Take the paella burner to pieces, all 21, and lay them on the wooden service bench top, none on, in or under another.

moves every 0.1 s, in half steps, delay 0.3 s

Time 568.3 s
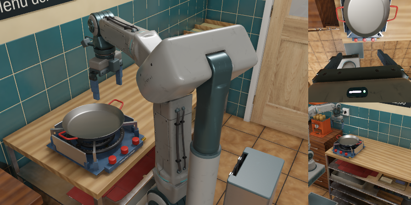C532 R462631476495600501552502585110e510579401

hold
B500500498
B499500493
B498500486
B497500478
B496500471
B495500464
R502500500 B494500458
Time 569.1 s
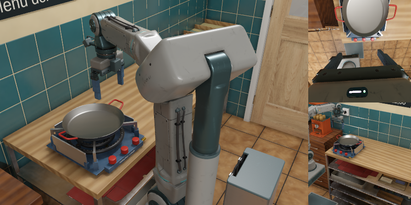C532 R464631477495600501554502584110e511579401

B493500452
B492500447
B492500442
B491501437
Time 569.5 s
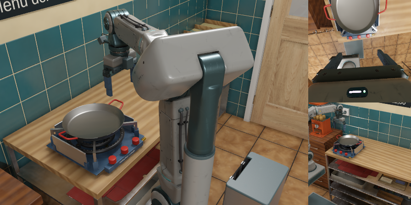C532 R475631482495600502562502578110e514579402

R502500502 B490501432
B490501428
B489501425
B489501421
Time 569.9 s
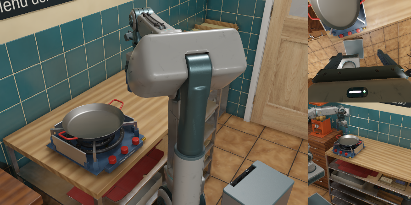C532 R495631487495600503575502566110e519579401

B489501419
B488501417
B488501416
B488501415
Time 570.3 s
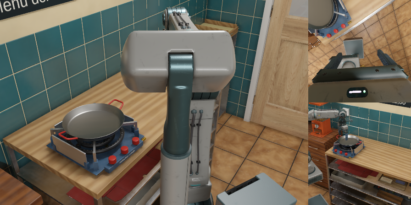C532 R526631488496600504589502545110e528579399

B488501415
B488501416
B488501417
B488501419
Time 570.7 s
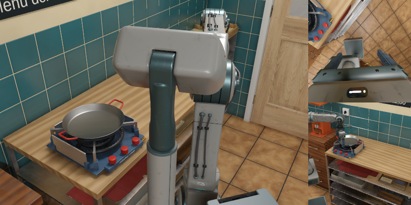C532 R552631483497600504597502524110e533579396

B489501421
B489501424
B490501428
B490501432
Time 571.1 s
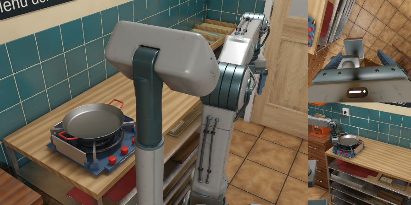C532 R582631468498600505600502496110e540579389

B491501436
B492501441
B493501447
R498500502 B493501453
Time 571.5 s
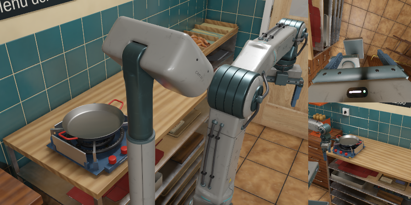C532 R599631453499600505597502477110e543579384

B494501459
B495501465
B496501471
B497501478
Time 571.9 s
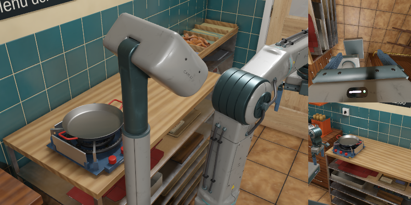C532 R612631438500600505592502461110e545579379

B498501485
R500500502 B499501491
B502501496
B509501496
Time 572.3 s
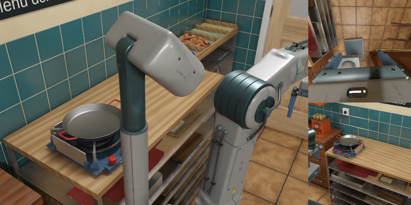C532 R618631429501600505588502453110e545579377

B520500491
B532500482
B542499475
B550499471
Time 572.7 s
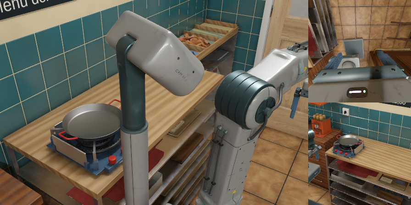C532 R620631430501600505588502452110e548579380

B556498468
R502500500 B562498466
B565497466
B566497466
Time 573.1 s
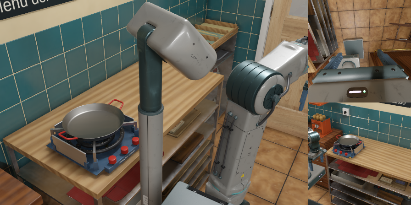C532 R631631439501600505585502447110e556579392

B565497467
B562497471
B556498474
B549498478
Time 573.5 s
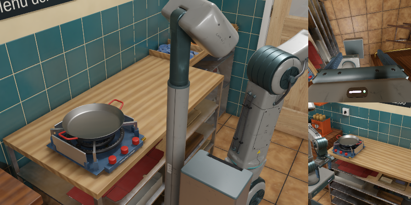C532 R653631453502600505579502439110e574579413

B541498482
R498500500 B532498486
B521499493
B509499499
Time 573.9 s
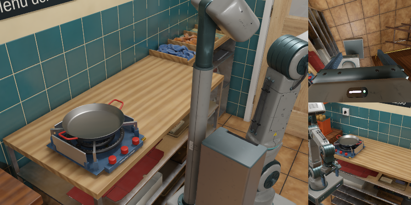C532 R674631464502600505574502433110e591579430

B502499504
B501499509
B503499516
B505499524
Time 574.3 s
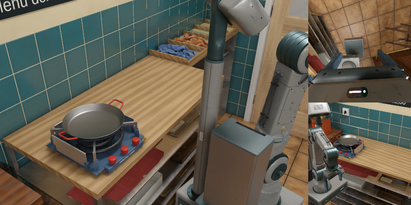C532 R682631468502600505572502431110e598579437

B506499531
B507499538
R500500502 B509499544
B511499551
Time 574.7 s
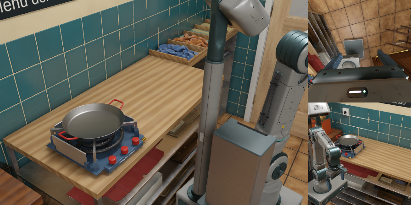C532 R681631474502600505576502435110e599579439

R500500502 B512500558
B512500564
R498498500 B513500569
B514500573
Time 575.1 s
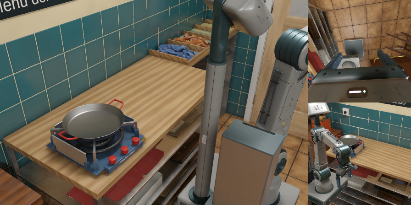C532 R677631488501600505582502443110e599579443

B515500578
B516500582
B517501585
B518501588
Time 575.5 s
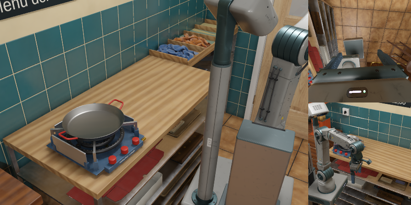C532 R665631512500600505593502463110e599579453

B518501590
B518501591
R498500500 B518501592
B518501591
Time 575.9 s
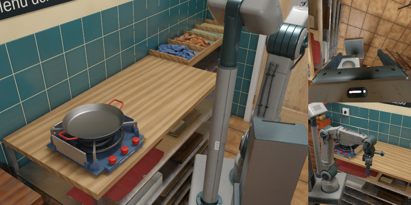C532 R649631532499600505598502483110e597579459

B517501590
B517501588
B517501585
B517501582
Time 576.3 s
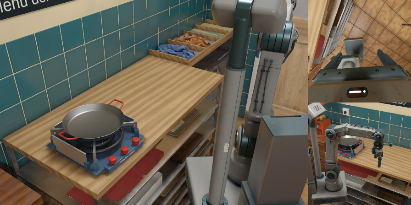C532 R620631553498600505599502512110e591579470

B516501579
B515501575
B514501570
R502500500 B513501564
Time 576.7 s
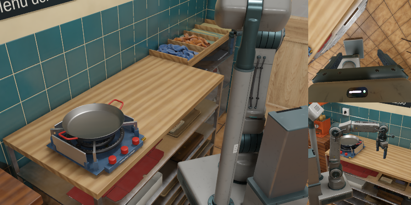C532 R596631563497600504595502532110e586579475

B511501558
B510501552
B509501545
B508501537
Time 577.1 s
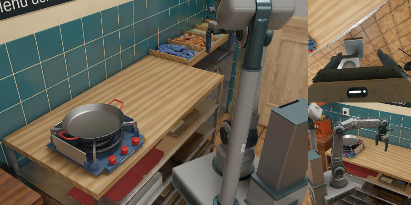C532 R569631568496600503585502552110e578579480

B507501530
R502500500 B505501522
B503501515
B502501507
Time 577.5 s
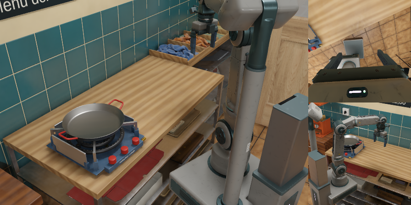C532 R555631568496600503578502562110e575579481

R502500500
hold
hold
hold
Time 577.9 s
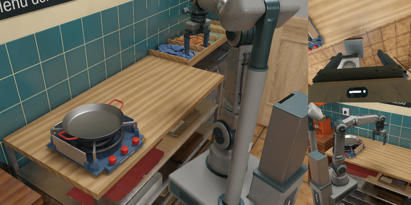C532 R549631568495600503575502566110e573579482

hold
R471512493502486498500 B500500500
R439524484507472495460
R412534475509460491460
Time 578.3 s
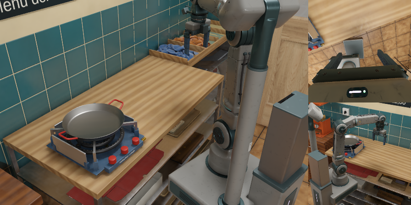C532 R549631568495600503575502566110e573579482

R399542468511452491460
R392546457513446493460
R391544447513446493470
R394542437515446495500
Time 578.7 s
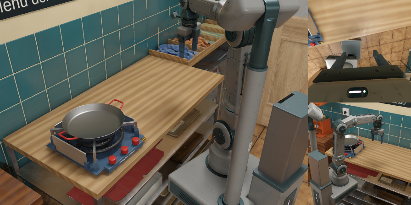C532 R537636565498600506562496579069e572579481

R396544432514446497500
R403544426514448499500
R407544423514448501500
R412542415514446501500
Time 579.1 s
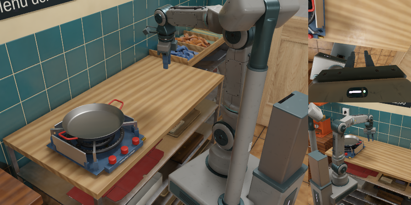C532 R513646554500599516525485596028e570579479

R419542408514446503500
R427544401514448505500
R434544397513448507500
R438544392513448507500
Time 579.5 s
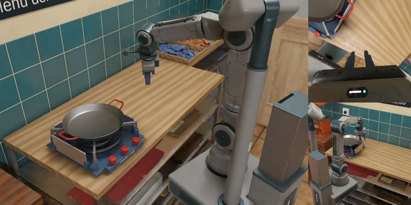C532 R491655536492597525485474595028e569579477

R443542386511450507500
R451540383509450509500
R461536388507454511500
R475530407507462509500
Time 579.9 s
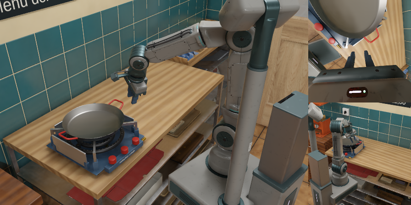C532 R476665513477593529451463579028e569579475

R487524430505472507500
R494514461502484504500
hold
hold
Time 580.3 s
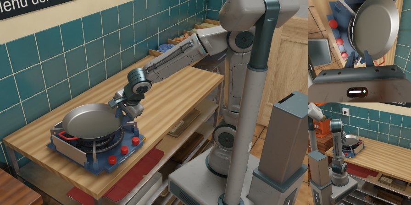C532 R467673489462589525430455556028e568579474

hold
hold
hold
R500498502
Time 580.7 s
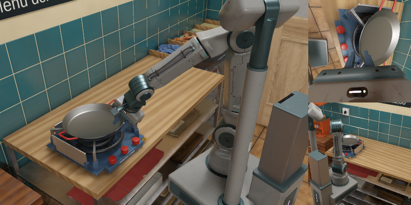C532 R466675484459588523427453550028e567579473

hold
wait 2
R491520507
R483540512
R479548512
